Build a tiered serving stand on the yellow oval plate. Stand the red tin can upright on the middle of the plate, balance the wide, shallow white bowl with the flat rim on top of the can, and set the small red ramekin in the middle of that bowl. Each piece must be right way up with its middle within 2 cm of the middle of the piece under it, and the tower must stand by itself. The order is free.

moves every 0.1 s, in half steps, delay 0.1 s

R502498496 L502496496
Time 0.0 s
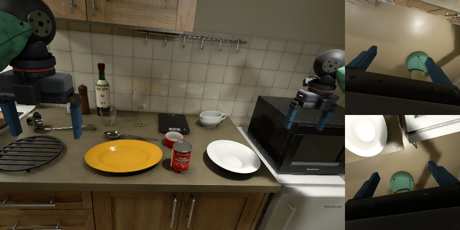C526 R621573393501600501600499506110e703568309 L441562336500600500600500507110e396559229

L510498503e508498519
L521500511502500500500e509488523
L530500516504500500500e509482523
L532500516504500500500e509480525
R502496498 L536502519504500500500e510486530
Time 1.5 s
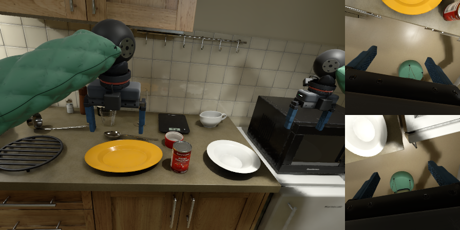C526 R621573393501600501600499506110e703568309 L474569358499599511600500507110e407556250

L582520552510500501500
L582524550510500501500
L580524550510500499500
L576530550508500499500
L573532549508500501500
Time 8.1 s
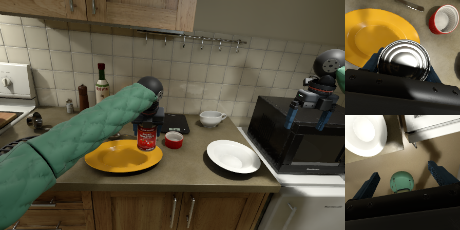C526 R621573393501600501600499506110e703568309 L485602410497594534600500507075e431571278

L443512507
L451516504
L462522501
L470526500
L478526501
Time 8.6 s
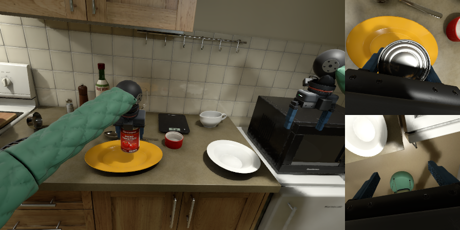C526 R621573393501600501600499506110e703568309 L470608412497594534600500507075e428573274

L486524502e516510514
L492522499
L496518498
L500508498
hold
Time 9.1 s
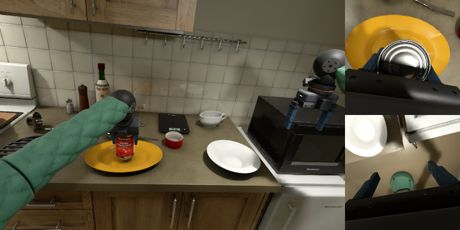C526 R621573393501600500600499506110e703568309 L466617413497594534600500507075e427576273

L502494496
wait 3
L502492496
L504490497
hold
hold
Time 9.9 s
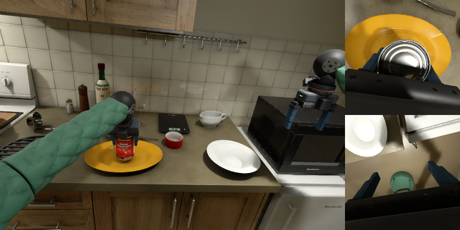C526 R621573393501600500600499506110e703568309 L466617413497594534600500507075e427576273

hold
L502496498
L502500498
L502504496
L500504496
L500502496
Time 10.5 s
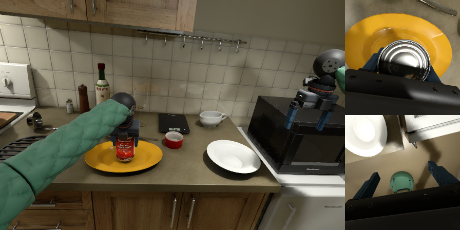C526 R621573393501600500600499506110e703568309 L466619413497594534600500507075e427576273

L502502496
L504500497
L504498497
hold
L502496496
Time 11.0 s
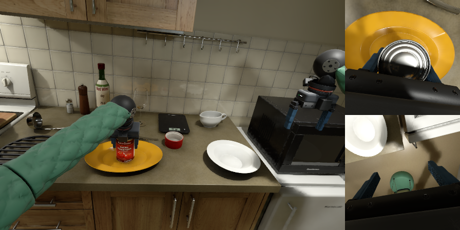C526 R621573393501600501600499506110e703568309 L466621413497594534600500507075e427578273

hold
L502496496
hold
L502496498
L502496498
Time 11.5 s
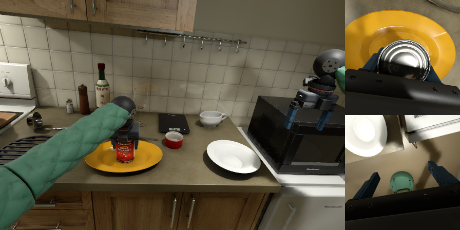C526 R621573393501600500600499506110e703568309 L466622413497594534600500507075e427578273

L502496496
L502496496
L502498496
hold
L502494496
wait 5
L502496498500500500535
hold
hold
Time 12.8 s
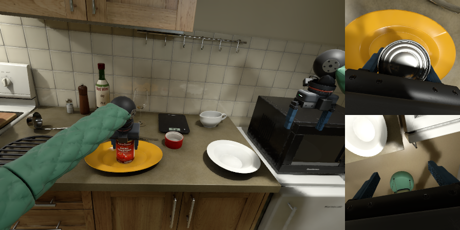C526 R621573393501600501600499506110e703568309 L466622412497594534600500507075e427578273

hold
hold
hold
L502490498
L502480498
L504464497
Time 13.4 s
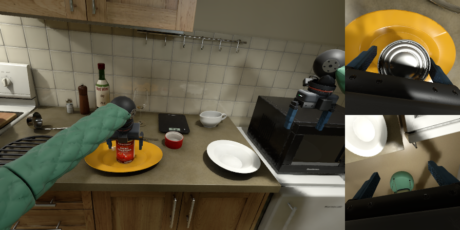C526 R621573393501600500600499506110e703568309 L466621413497594534600500507110e427578273

L502444496
L502430496
L503430494
L503436492
L501448494
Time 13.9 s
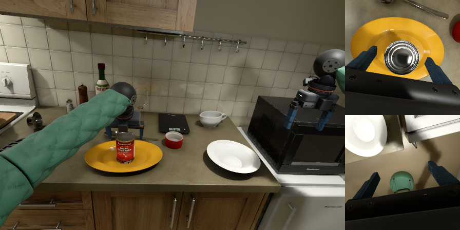C526 R621573393501600501600499506110e703568309 L466608412497594534600500507110e427573273

L500464498e516484518
L500480498
hold
hold
hold
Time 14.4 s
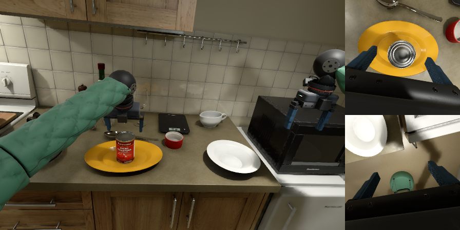C526 R621573393501600500600499506110e703568309 L466600412497594534600500507110e426569274

hold
L516492500502500500500
L532488504
L541486507502500500500
L543486509504500500500
R502498496 L551488510504500500500
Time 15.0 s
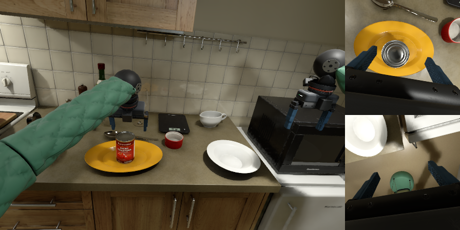C526 R621573393501600501600499506110e703568309 L471599413497594535600500507110e428569276

L559490511504500500500
L566492520506500501500
L573494527508500501500e556500549
L578500534508500501500
L584504539508500501500
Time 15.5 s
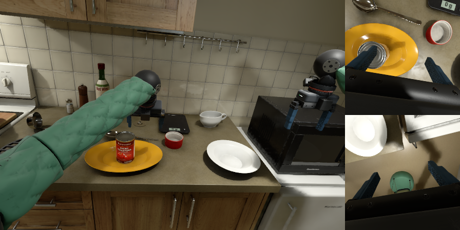C526 R621573393501600500600499506110e703568309 L487598418497592539600500507110e436569282

L584512539506500499500
L582518536506500501500
L571524533508500501500
L563530532508500501500e566516536
L547534530506500501500
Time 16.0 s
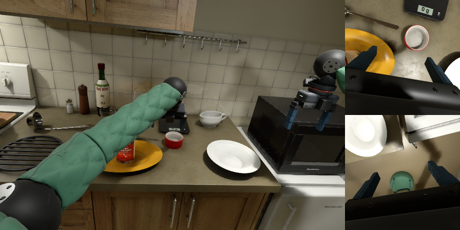C526 R622573393501600500600499507110e703568309 L508603429496589544600501507110e451572293

L539536527506500499500
L525534523
L517530522504500500500
R498496498 L510524519504500500500
L506522517504500500500
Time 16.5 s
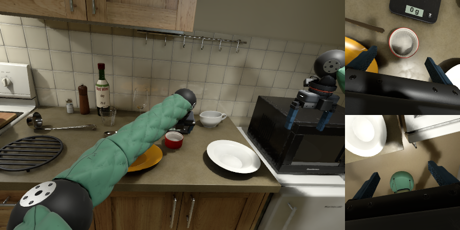C526 R622573393501600500600499506110e703568309 L518613437496588548600500507110e460576298

L501510508
hold
hold
hold
L498498498
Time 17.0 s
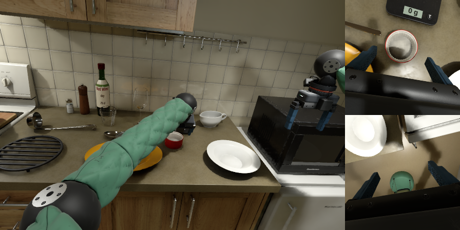C526 R622573393501600501600499506110e703568309 L518616440496587550600501507110e463577298

hold
L496500498
hold
hold
hold
L498504504
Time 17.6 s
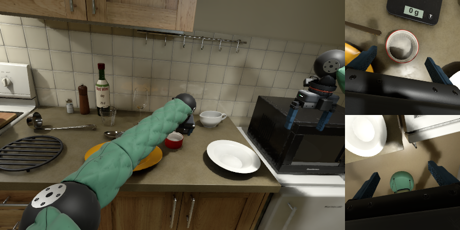C526 R622573393501600500600499506110e703568309 L518616440496587550600500507110e462578298

L499514510
L500526514
L498532516
L498536518
L498536518e550512518
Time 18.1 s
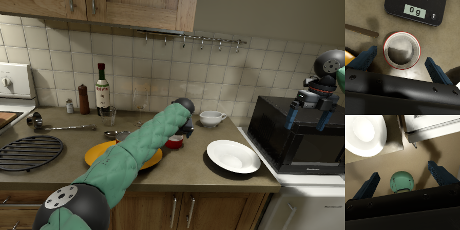C526 R622573393501600500600499506110e703568309 L518623444496587549600500507110e466580300

L500528514
L497516512
hold
hold
L500496498502500500494
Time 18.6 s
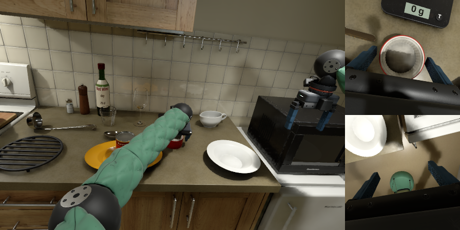C526 R622573393501600500600499506110e703568309 L517629447496587549600501507110e471581301

hold
L500498496500500500494
hold
L498496498500500500494
L498496498
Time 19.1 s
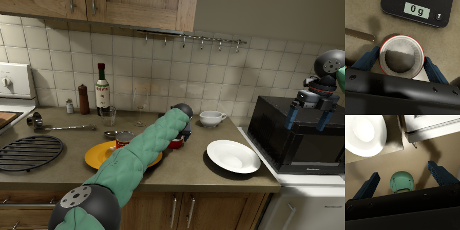C526 R622573393501600500600499506110e703568309 L517629447496587550600501507092e471581301

L500496496500500500494
hold
L498496498500500498494
hold
L498496498500500500500
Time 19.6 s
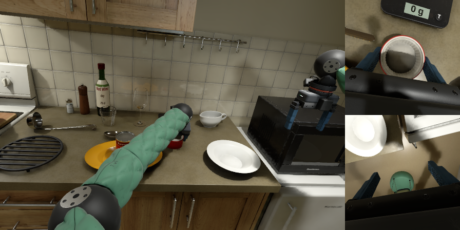C526 R622573393501600500600499506110e703568309 L517629448496587550600500507090e471581301

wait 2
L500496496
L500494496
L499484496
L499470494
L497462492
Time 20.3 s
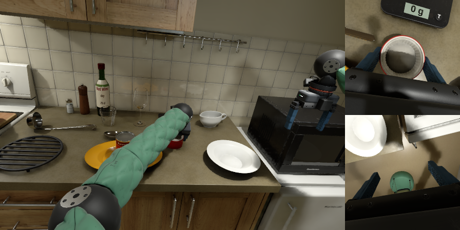C526 R622573393501600500600499506110e703568309 L517629447496587550600501507090e470581301

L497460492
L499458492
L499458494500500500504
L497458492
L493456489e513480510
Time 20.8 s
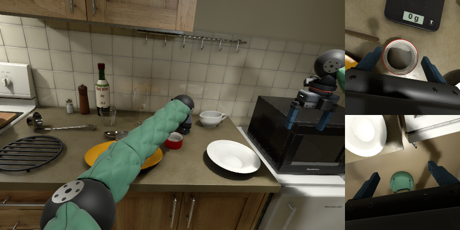C526 R622573393501600501600499506110e703568309 L517619446496587550600500507091e468578301

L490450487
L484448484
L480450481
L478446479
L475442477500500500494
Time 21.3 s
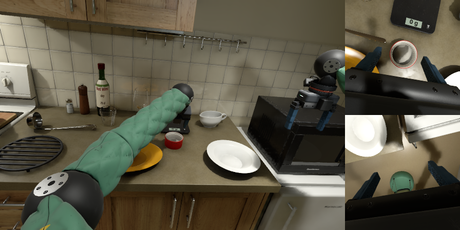C526 R622573393501600501600499506110e703568309 L514607443496587550600501507085e463572299

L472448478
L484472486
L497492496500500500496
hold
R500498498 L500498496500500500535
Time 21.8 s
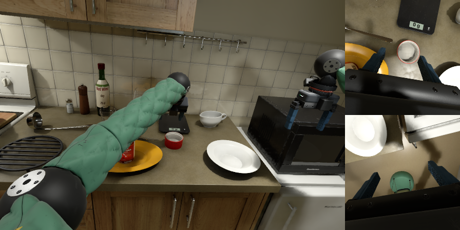C526 R622573392501600501600499506110e703568309 L510597439496587550600501507075e458569297

L505504495498500500500
L507510495
L513516496496500500500
L514520498496500500500
L518526498494500499500
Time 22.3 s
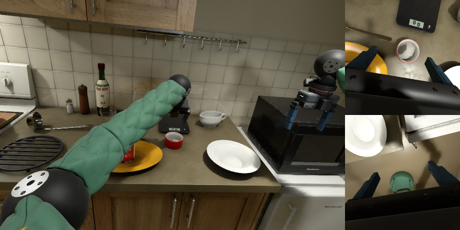C526 R622573393501600501600499506110e703568309 L511600439496588548600500507110e459570298

L520534498494500499500
L518536498494500499500
L516540500492500499500
L514546504490500499500
L507550507492500499500
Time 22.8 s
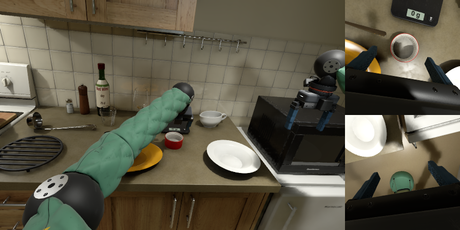C526 R622573393501600500600499506110e703568309 L516610440497590543600500507110e465574300

L503552510e552518519
L503546512498500500500e552514517
L501542512e554514519
R499496496 L501536512
L501528508
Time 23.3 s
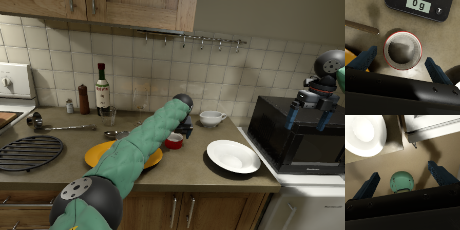C526 R622573393501600500600499506110e703568309 L517624443497592538600500507110e472578303

L499522506
L497518506
L498514504
hold
L500498498
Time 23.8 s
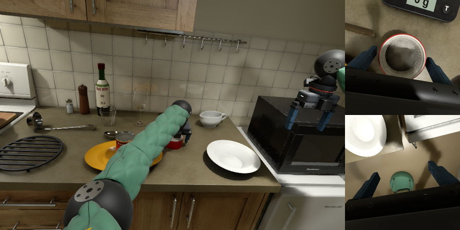C526 R622573393501600501600499506110e703568309 L517631446497592538600500507110e476580304

L500494498502500500460
L498496498500500500460
L496496498500500500460
L498496498500500500460
L500496496500500500460
